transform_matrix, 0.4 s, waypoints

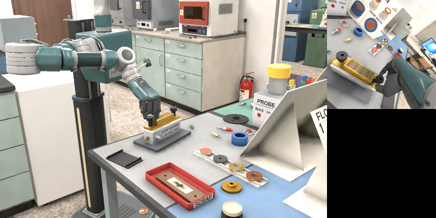R 439 -198 113, 0 0 -100, 99 -11 0, 15, tips 14 24 124, 15 65 125, 7 44 69, -10 41 62, -22 41 56. Base. Camera 1084 -1032 524, -54 77 -34, 82 57 -2
matrix: 0.108 0.994 0.000 0.439 0.994 -0.108 0.002 -0.198 0.002 0.000 -1.000 0.113; gripper: 0.015; thumb: 0.014 0.024 0.124; index: 0.015 0.065 0.125; middle: 0.007 0.044 0.069; ring: -0.010 0.041 0.062; little: -0.022 0.041 0.056
base: 0.000 0.000 0.000

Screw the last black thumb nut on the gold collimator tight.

matrix: 0.108 0.994 0.000 0.439 0.994 -0.108 0.002 -0.198 0.002 -0.001 -1.000 0.113; gripper: 0.010; thumb: -0.002 0.029 0.124; index: 0.031 0.060 0.126; middle: 0.007 0.044 0.068; ring: -0.010 0.041 0.063; little: -0.021 0.041 0.055
